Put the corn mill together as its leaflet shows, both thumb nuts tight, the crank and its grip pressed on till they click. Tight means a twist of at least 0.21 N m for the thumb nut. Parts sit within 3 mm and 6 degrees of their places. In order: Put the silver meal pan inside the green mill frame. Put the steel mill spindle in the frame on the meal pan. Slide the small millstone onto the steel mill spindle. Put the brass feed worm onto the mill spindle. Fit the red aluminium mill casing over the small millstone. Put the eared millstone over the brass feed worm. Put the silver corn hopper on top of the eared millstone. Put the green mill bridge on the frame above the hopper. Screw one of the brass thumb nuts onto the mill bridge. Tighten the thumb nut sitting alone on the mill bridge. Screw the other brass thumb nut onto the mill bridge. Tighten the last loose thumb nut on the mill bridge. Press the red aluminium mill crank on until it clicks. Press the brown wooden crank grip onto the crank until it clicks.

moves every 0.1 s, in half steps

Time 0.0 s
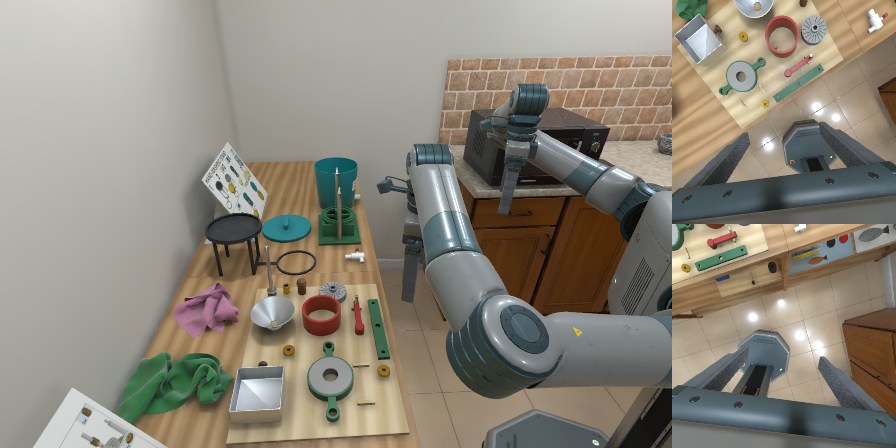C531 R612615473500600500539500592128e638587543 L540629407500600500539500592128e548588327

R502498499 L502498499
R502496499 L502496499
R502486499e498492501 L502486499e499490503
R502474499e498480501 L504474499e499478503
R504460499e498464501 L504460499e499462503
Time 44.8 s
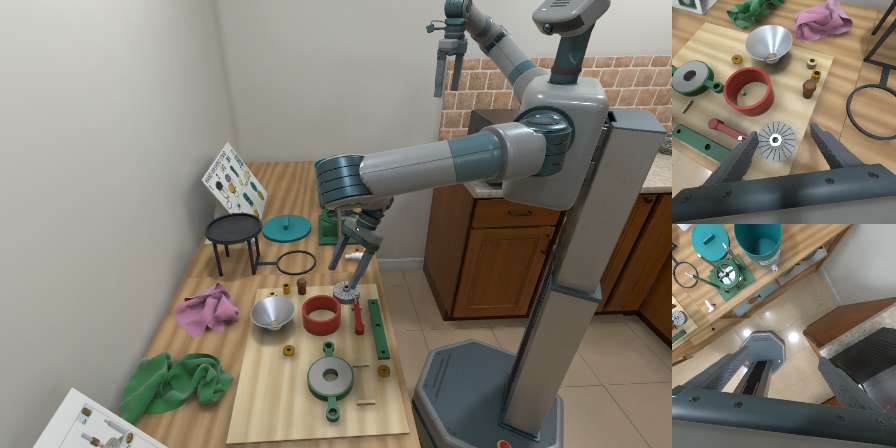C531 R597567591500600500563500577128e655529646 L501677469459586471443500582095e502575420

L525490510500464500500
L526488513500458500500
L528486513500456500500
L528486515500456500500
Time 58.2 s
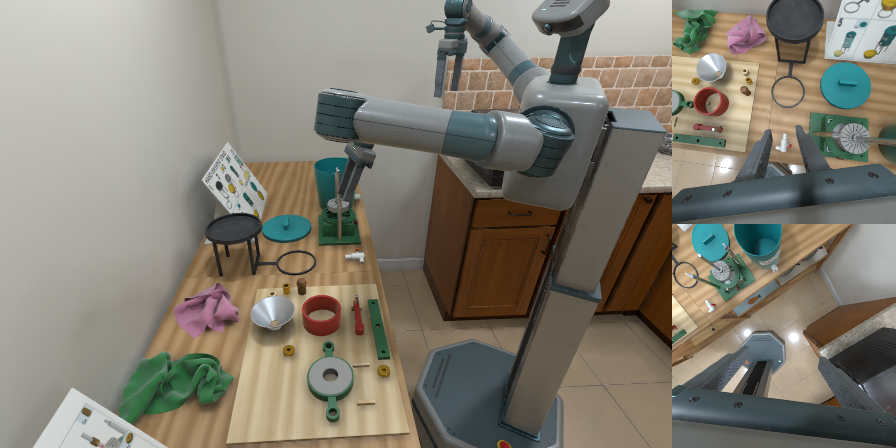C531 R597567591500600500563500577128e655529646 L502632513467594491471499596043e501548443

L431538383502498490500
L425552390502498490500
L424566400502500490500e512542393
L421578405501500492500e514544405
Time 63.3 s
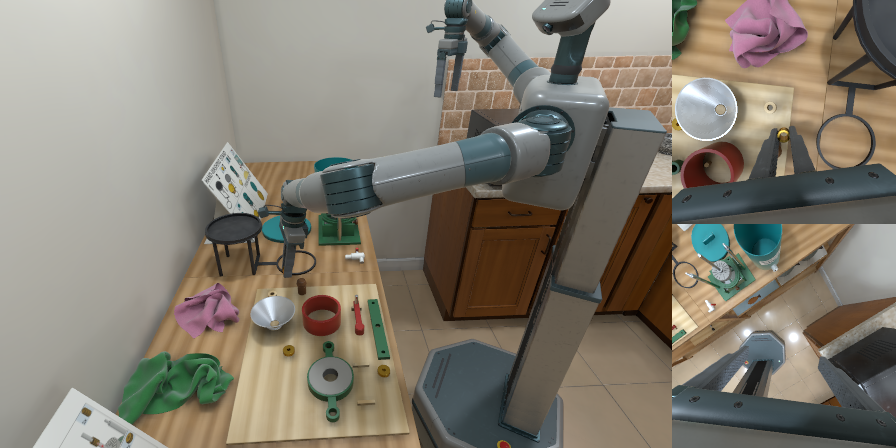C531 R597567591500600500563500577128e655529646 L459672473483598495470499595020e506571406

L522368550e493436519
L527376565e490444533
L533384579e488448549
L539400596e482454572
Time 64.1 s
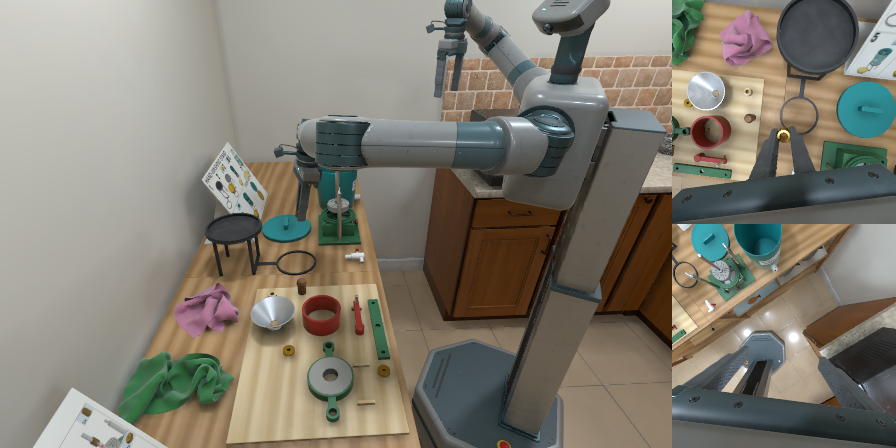C531 R597567591500600500563500577128e654529646 L470640502483598495470500595020e502555424

L557458629
L560458626
L560456626
L560456624
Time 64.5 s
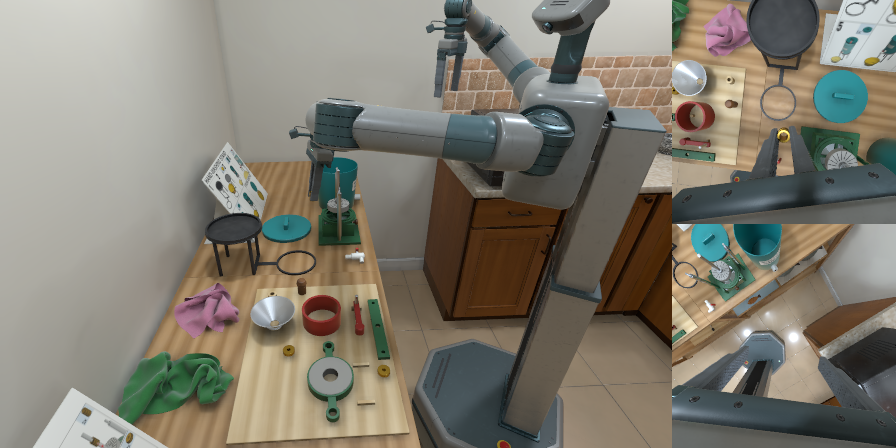C531 R597567591500600500563500577128e654529646 L479634523483598495470500595020e501551443

L558456625
L556456625e521478625
L556454627
L552448624502500502500
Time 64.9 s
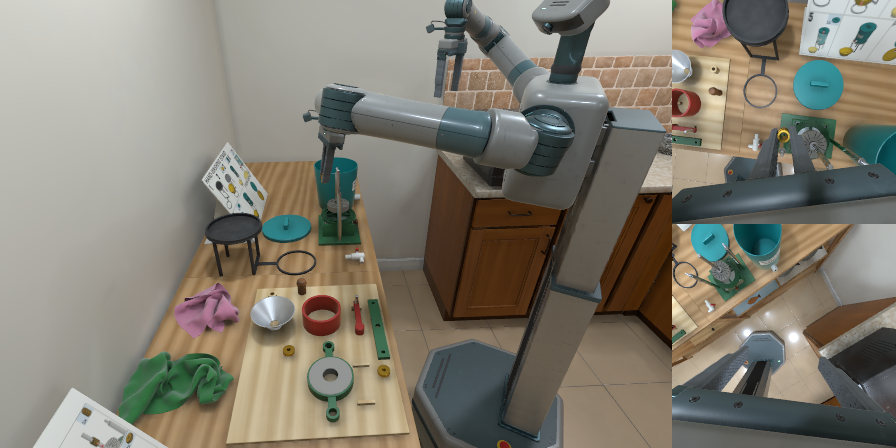C531 R597567592500600500563500577128e654529646 L488627544483598495470500595020e504548463

L549444616
L543456596
L532474574
L519500546
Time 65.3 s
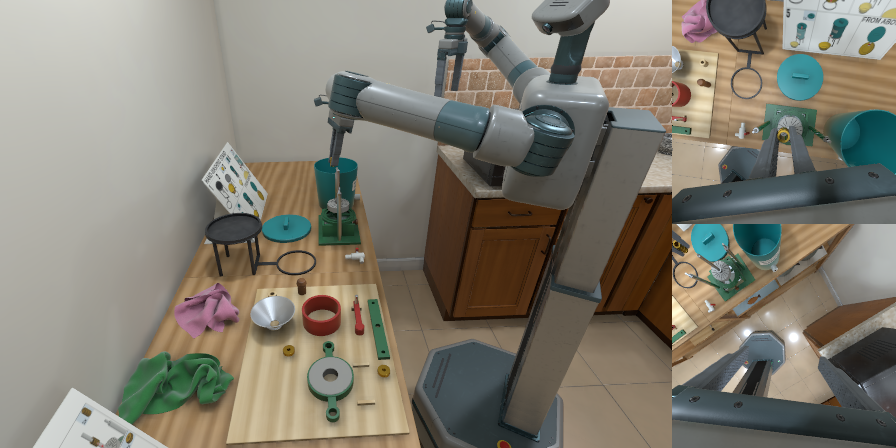C531 R598567592500600500563500577128e654529646 L496620561482598495470500595020e509545479

L509518522
L501520504
L500512498
hold
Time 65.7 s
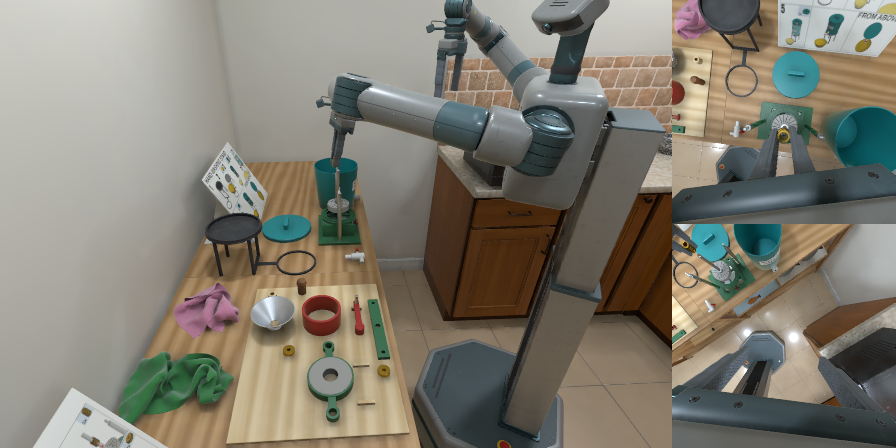C531 R597567592500600500563500577128e654529646 L496623564482598495470499595020e510547482

hold
hold
hold
hold
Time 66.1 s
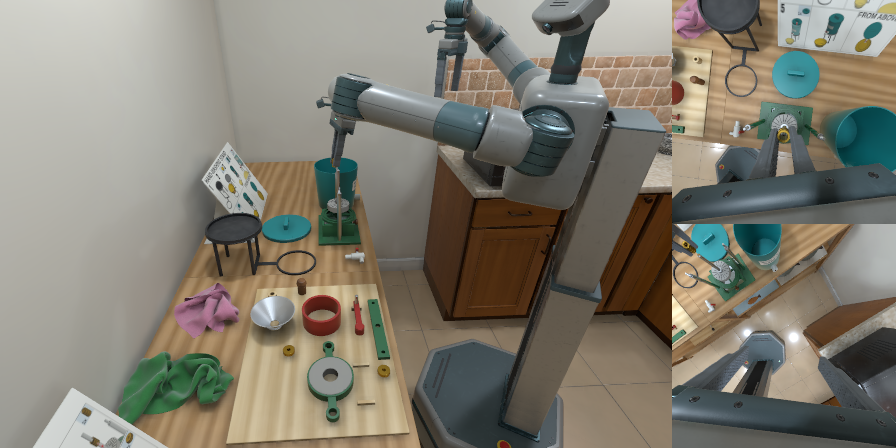C531 R597567592500600500563500577128e654529646 L497623564482598495470499595020e510547482

L499498494
hold
hold
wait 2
L505500497
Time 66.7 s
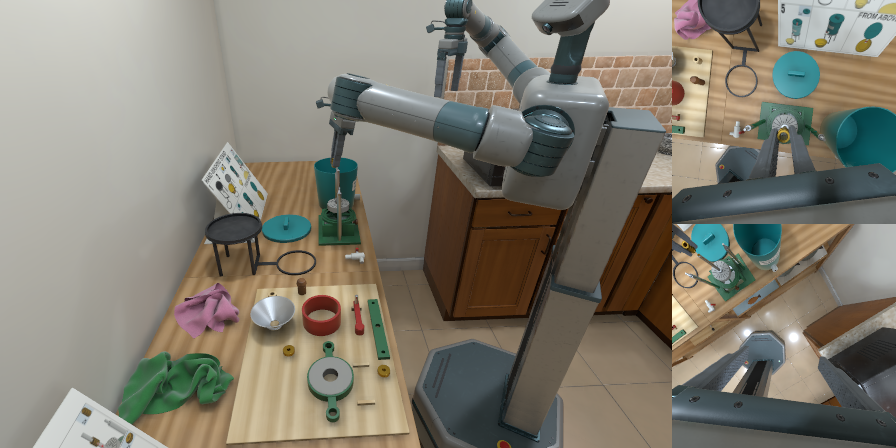C531 R597567592500600500563500577128e654529646 L496623564482598495470499595020e510547482

L509502497498500498500
L513504496
L515504496
L515506496500500498500
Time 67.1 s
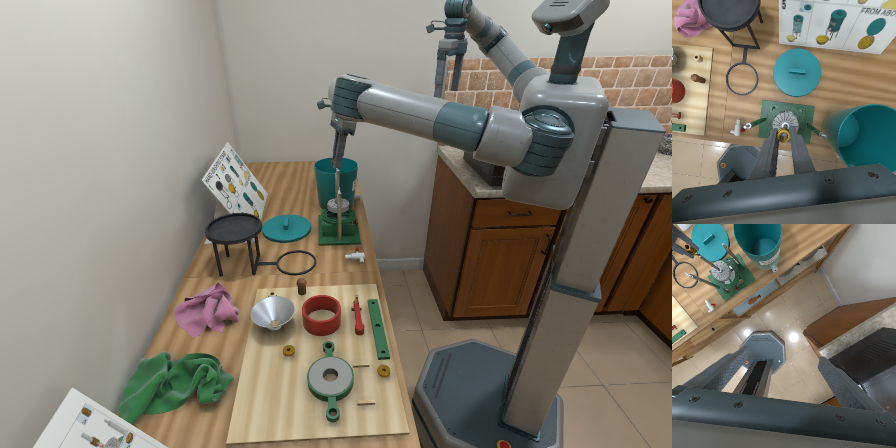C531 R597567592500600500563500577128e654529646 L498624564483598494470500595020e510547482

L515506496
L511506496
L507506495
L503508496
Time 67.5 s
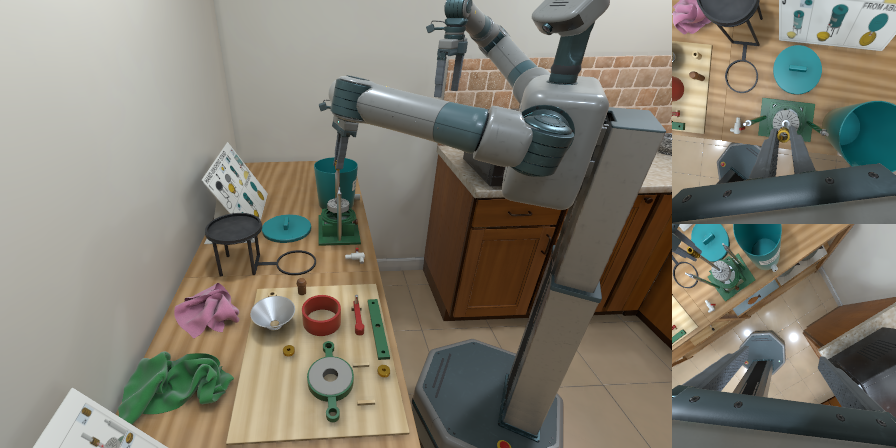C531 R597567592500600500563500577128e654529646 L500625564484599495470500595020e510548482

L501510496
L501510496
L501512496
L503512496
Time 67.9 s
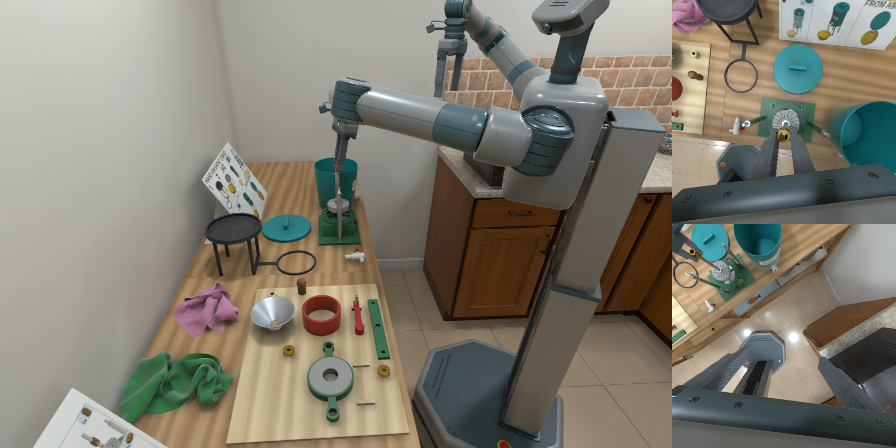C531 R597567592500600500563500577128e654529646 L499627564484599495470500595020e510549482

L503512496
hold
hold
hold
hold
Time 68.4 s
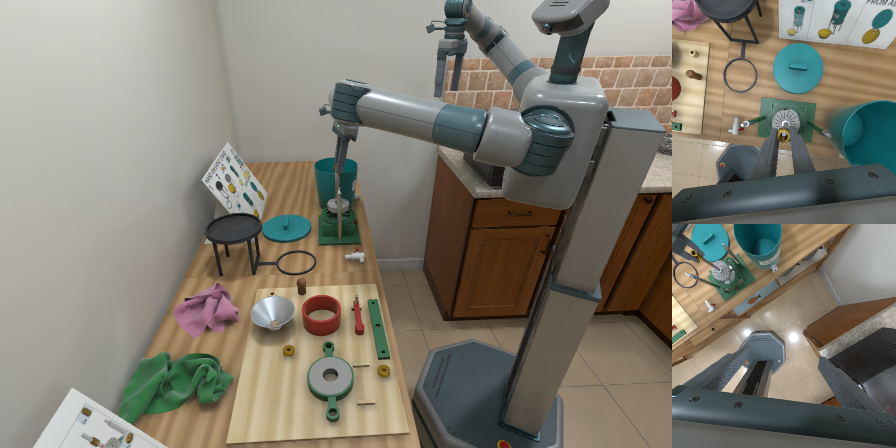C531 R597567592500600500563500577128e654529646 L500629564484599495470500595020e510550482

L501512496
L501530496
L501550496
L501564496
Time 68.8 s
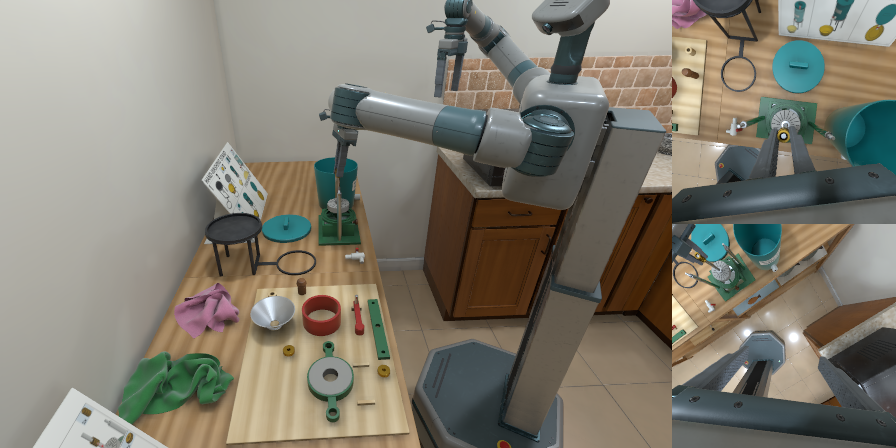C531 R597567592500600500563500577128e654529646 L499634564484599495470500595020e510552482

L501574496
L501578496
L501578496
L499574496
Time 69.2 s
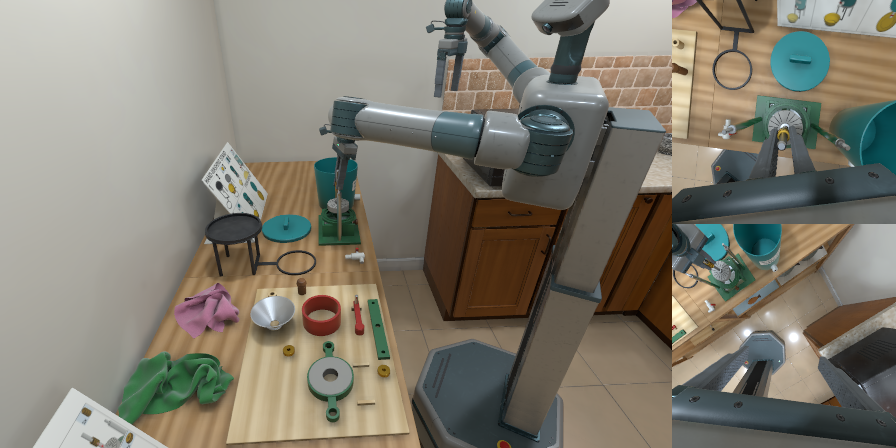C531 R597567592500600500563500577128e654529646 L499647564484599495470500595020e509560483

L499562496
L499548496
L501536496
L501526496
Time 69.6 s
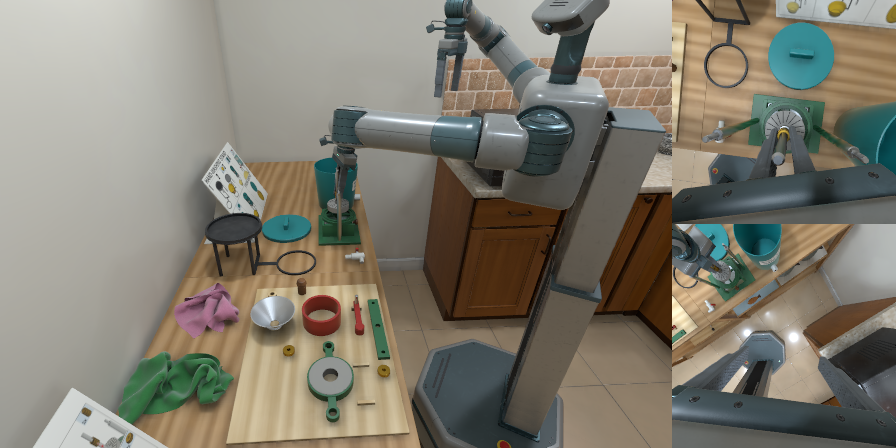C531 R597567592500600500563500577128e654529646 L499655564484599495470500595020e510566484

L501516496
hold
hold
hold
hold
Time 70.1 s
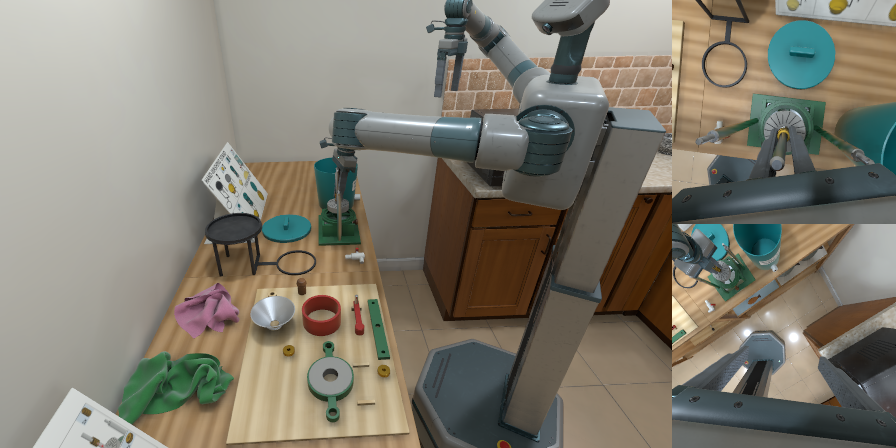C531 R597567592500600500563500577128e654529646 L499657564484599495470500595020e510567484

L501500496500500500521
hold
hold
L503498496
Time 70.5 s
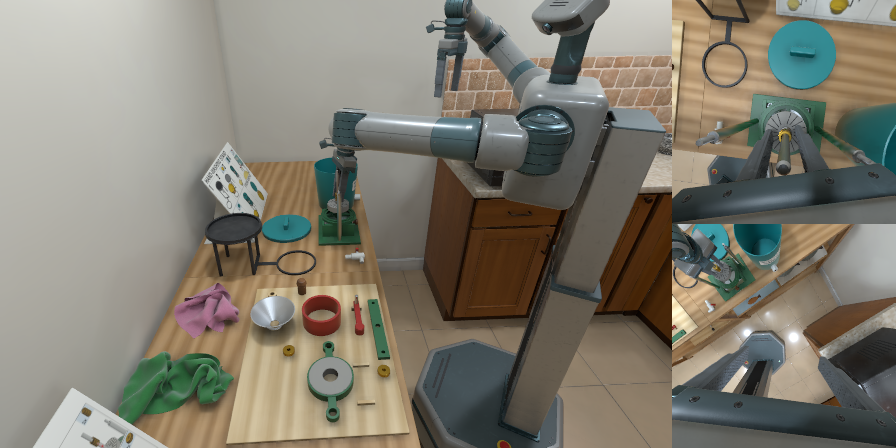C531 R597567592500600500563500577128e654529646 L499657563484599495470500595041e510567484

hold
hold
hold
L503480496e501486504
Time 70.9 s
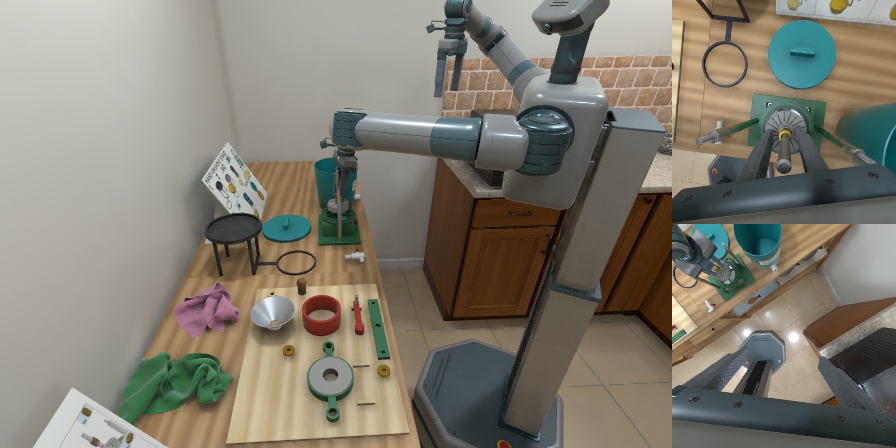C531 R597567592500600500563500577128e654529646 L499657563484599495470500595041e510567484

L503460496
L500432498
L500410498
L501388496
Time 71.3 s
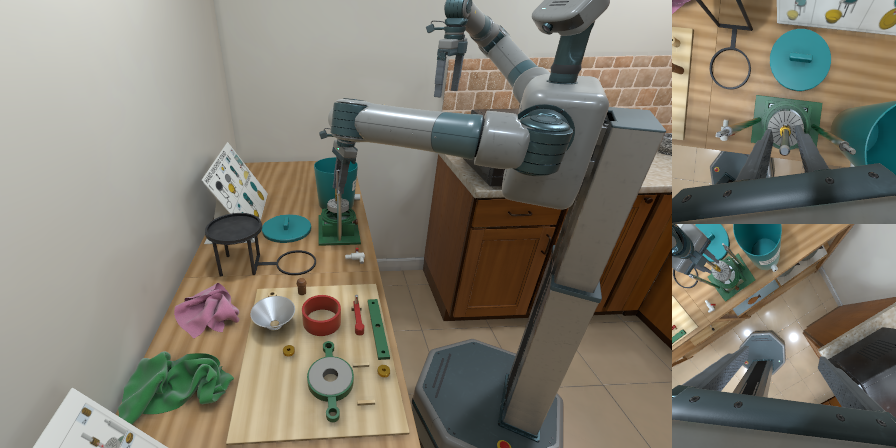C531 R597567592500600500563500577128e654529646 L499646563484599495470500595041e509561484

L501376496
L499368492500498500500
L499372482500494502540
L497398447497488504540
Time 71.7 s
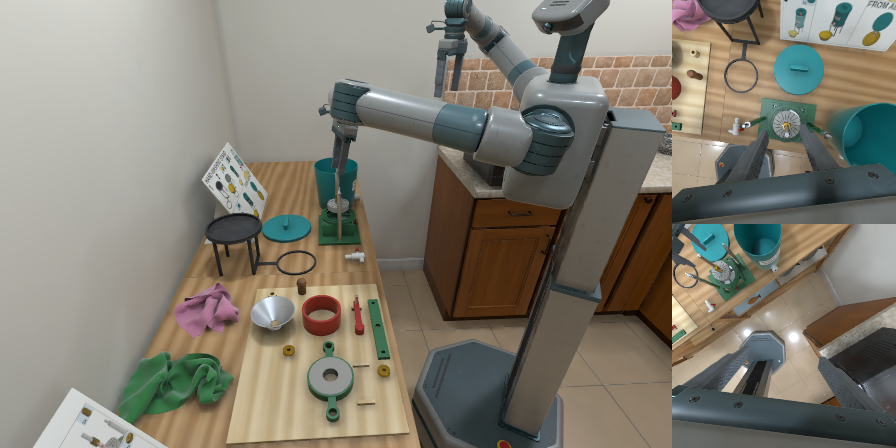C531 R597567592500600500563500577128e654529646 L499626562483598495469500595073e509550481

L495430408495484507540
L492462377495480507540
L491482363494478509530e479470399
L492494357494478509500e481478395
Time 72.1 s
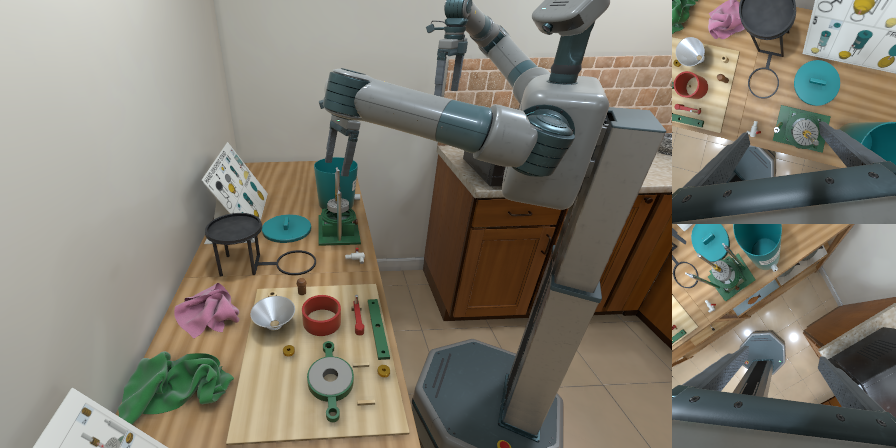C531 R597567591500600500563500577128e654529646 L497619544479597491459500591128e506542468

L494500357494478509500e483482396
L494502357495476507500e485488394
L492502357493476507500
L490510354493476507500
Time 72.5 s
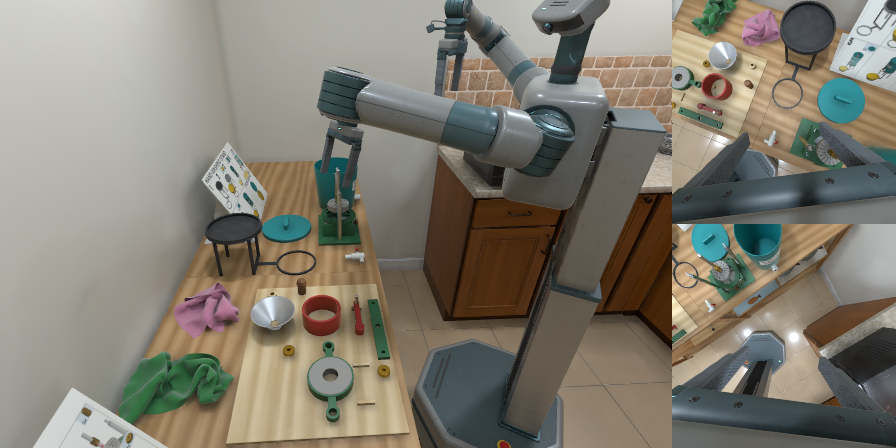C531 R597567592500600500563500577128e655529646 L496620521476596485447500585128e504539450

L488516354493476507500
L490528356493476507500
L491536361492476509500
L493548363490476509500e505524412
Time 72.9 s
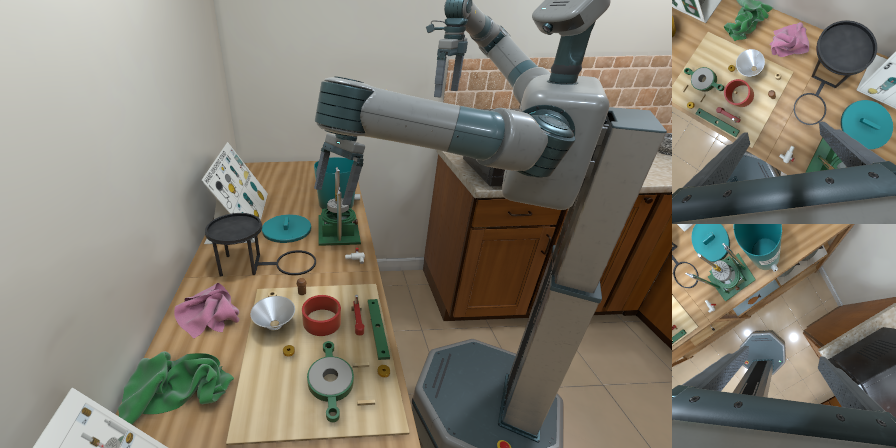C531 R597567591500600500563500577128e655529646 L494624498474594479436500577128e503541432

L492558367490476509500e506530416
L493568373491476507500e505536424
L492576381491476507500
L493584387491478507500
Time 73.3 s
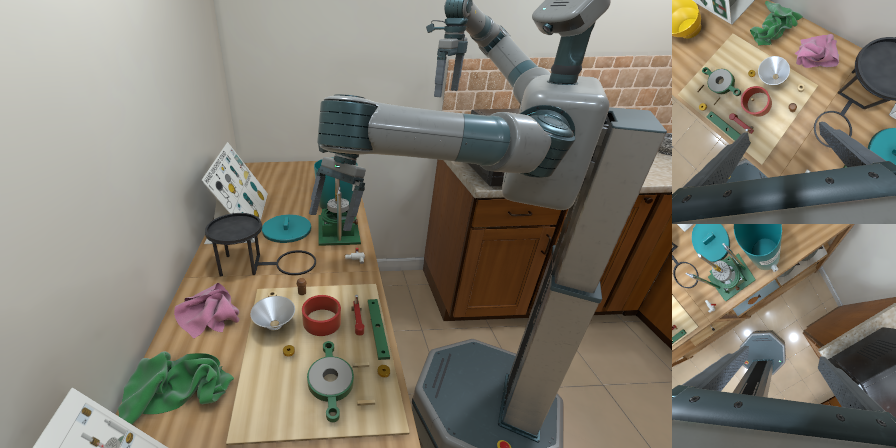C531 R597567591500600500563500577128e654529646 L492636478474592470427501568128e504546418

L494590391491478507500
L497596396493478507500
L499598398493478507500
L499598400493478507500
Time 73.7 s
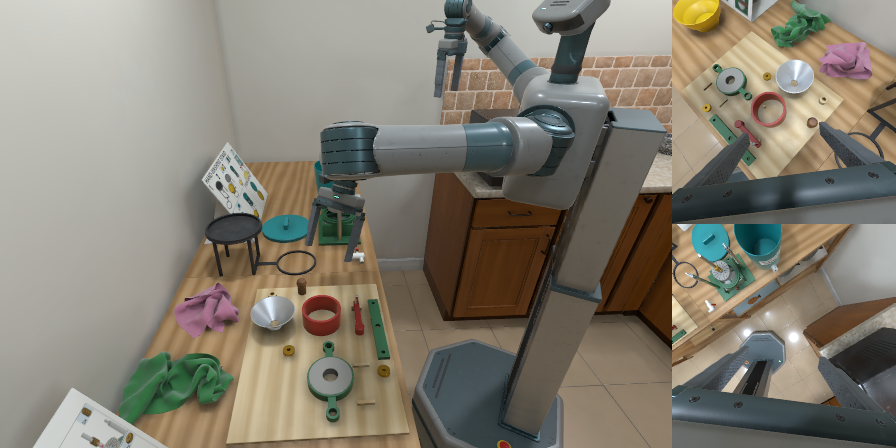C531 R597567591500600500563500577128e654529646 L491652461475589463419501558128e505556409

L498596402491478507500e508550465
L497590408493480507500
L499582421493484505500
L496568439495488505500e509548473
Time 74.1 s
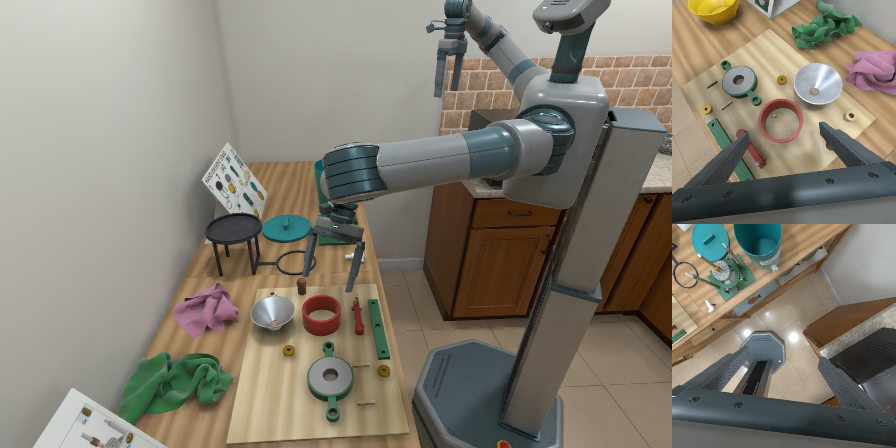C531 R597567591500600500563500577128e654529646 L490666447476587457413501549128e507564403

L495550459e510548477
L496530475e509538481
Re498498502 L498512488
Le500506498
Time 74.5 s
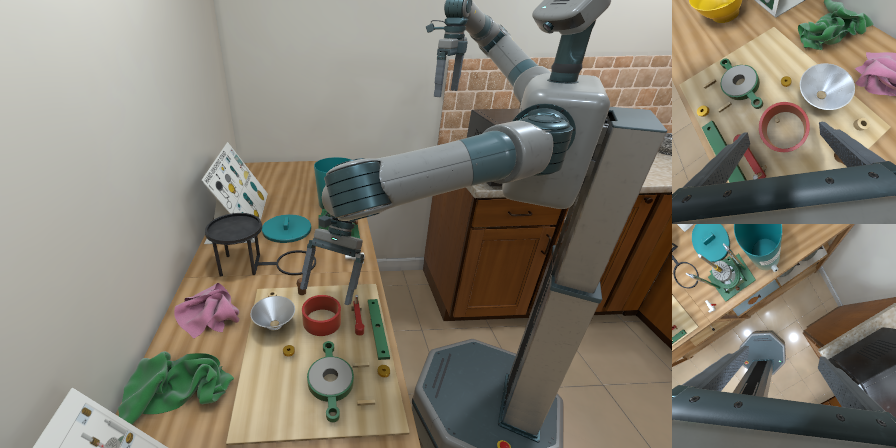C531 R597567591500600500563500577128e654529646 L489672443476586455412500547128e508570399

hold
hold
hold
hold
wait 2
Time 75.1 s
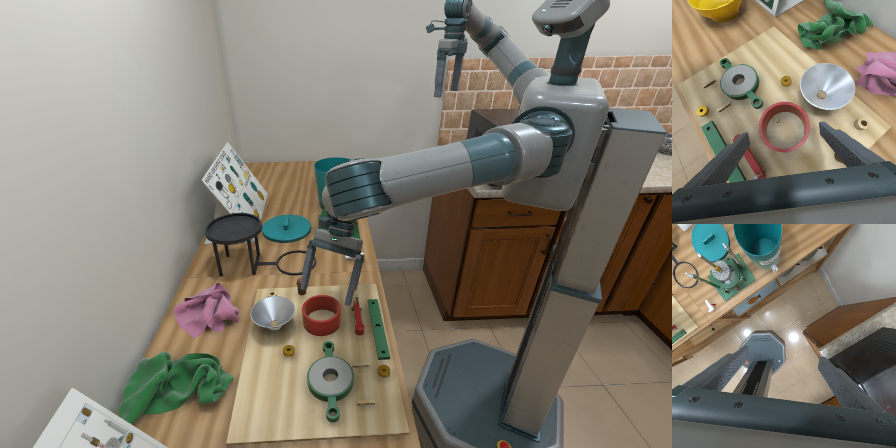C531 R597567591500600500563500577128e654530646 L489672443476586456412500547128e508570399

L502498500
L502498502
hold
hold
hold
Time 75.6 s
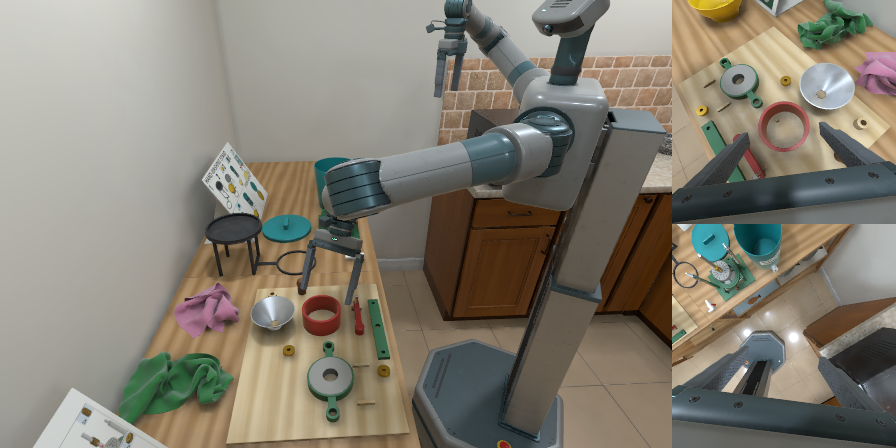C531 R597567591500600500563500577128e654530646 L489672443476586456412500547128e508570400

L501512496
L498526489
L493542481
L488550474
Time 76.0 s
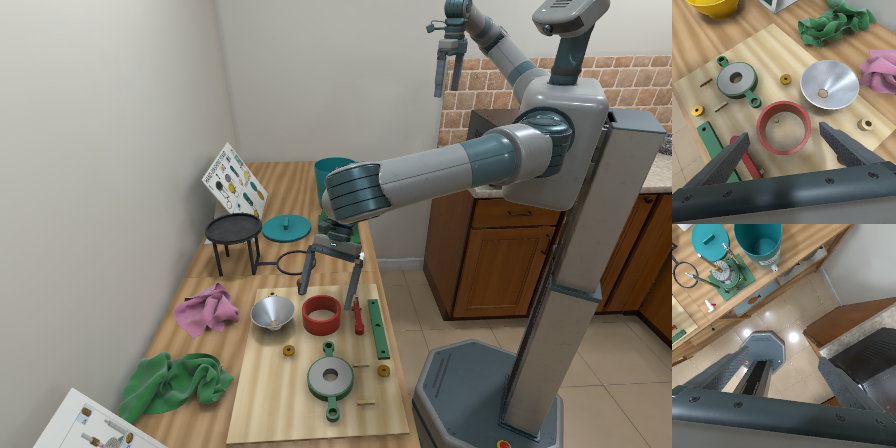C531 R597567591500600500563500577128e654530646 L488676441476586455412500547128e508572400

L488548474
L490542476
L493532481
L496526485
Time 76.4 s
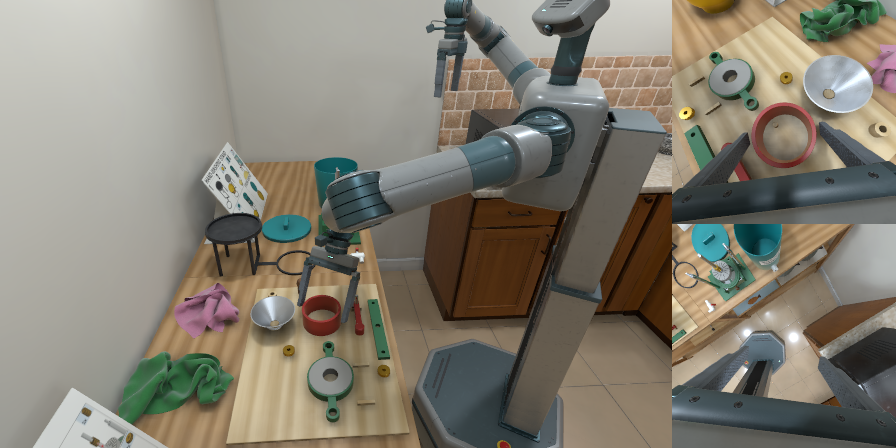C531 R597567591500600500563500577128e654530646 L486683438476586455412500547128e509575398

L497516491
hold
hold
L502498498502500498460
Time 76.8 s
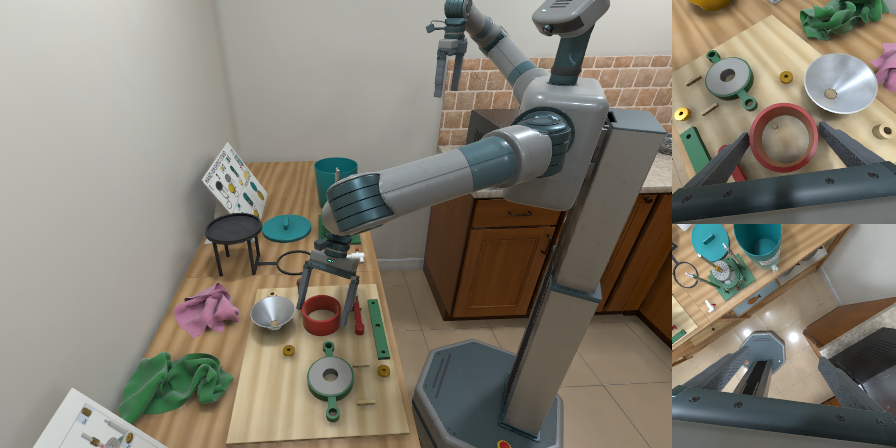C531 R597567591500600500563500577128e654530646 L486685437476586456412500547128e509577398

L502498498500500498460
L502498498500500500460
L502498500500500500490
L502498500500500500490
L502498500500500500490
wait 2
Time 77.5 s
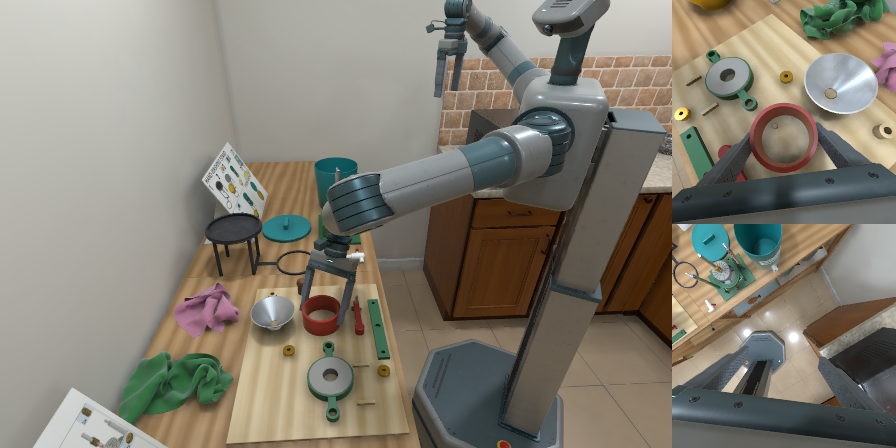C531 R597567591500600500563500577128e654530646 L486685437476587456412500547107e509577398

L502480500
L502460502
L503438517500504500500
L507424534500508500500
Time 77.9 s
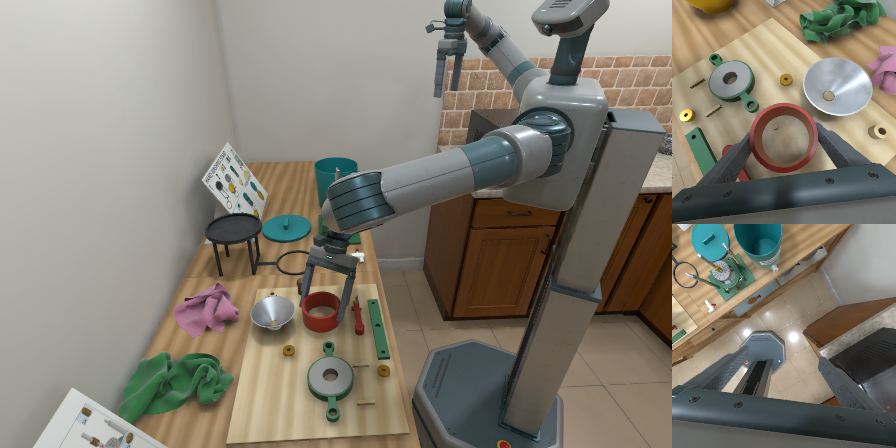C531 R597567591500600500563500577128e654530646 L486681437477587456412500547107e510574397

L508412560500516500500e485456528
L509406581500522500500
L508402597500528500500
L509400603498530500500
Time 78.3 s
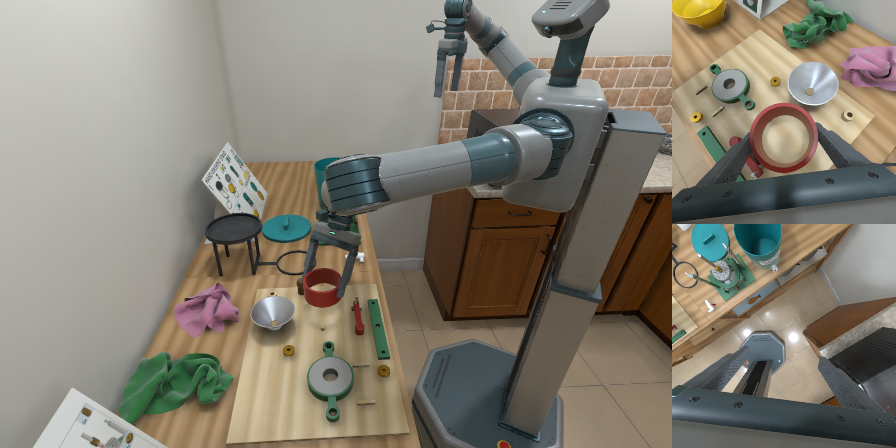C531 R597567591500600500563500577128e654530646 L487667449472587459418500557107e507567401

L510400609498530500500
L512400611500530502500
L512404611500530502500
L509408613500530500500
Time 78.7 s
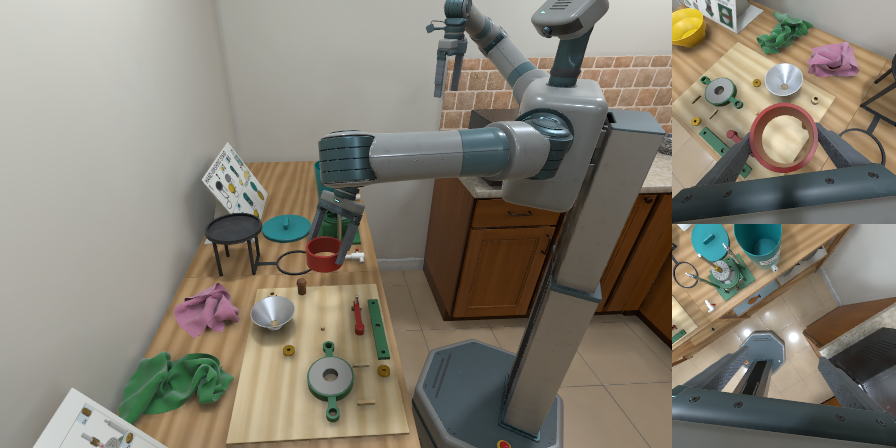C531 R597567591500600500563500577128e654530646 L488651467465587465429500570107e504559413

L509412615500530500500e485446589
L510414621500530500500e488446593
L509420625500530500500e492448598
L511426626500530500500e496454599
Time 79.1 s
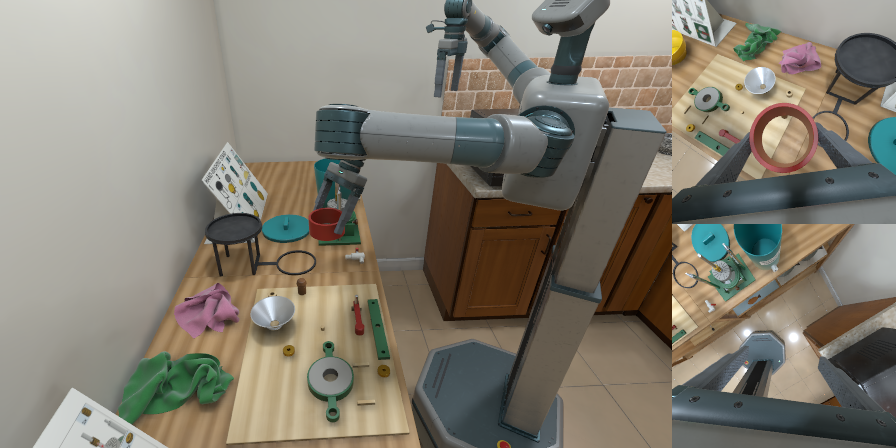C531 R597567591500600500563500577128e654529646 L489638486460587471442500581107e502551427

L515430630500530500500e499458601
L516436633502532502500e505464604
L519444637502532502500e508470607
L519450639502532502500e512474608
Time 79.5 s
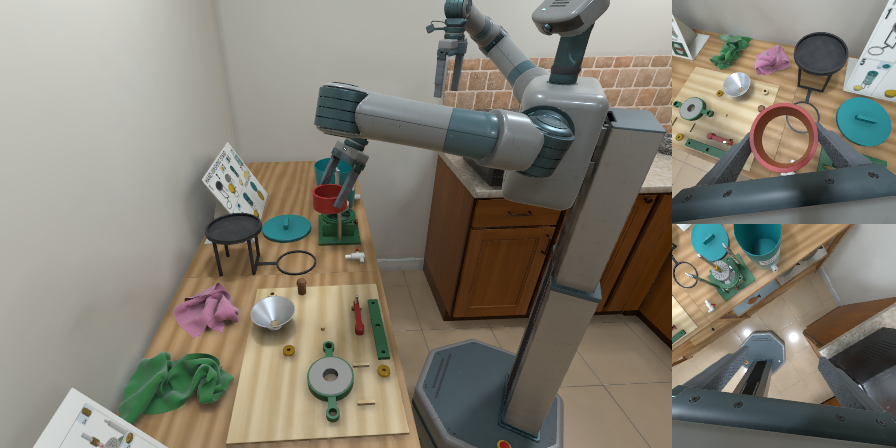C531 R597567591500600500563500577128e654530646 L492628508455587478457500590107e502544444

L519454639502530500500e514478608
L519460639500530500500e519482607
L517460641502530500500e523486605
L517460641502530500500e527488604
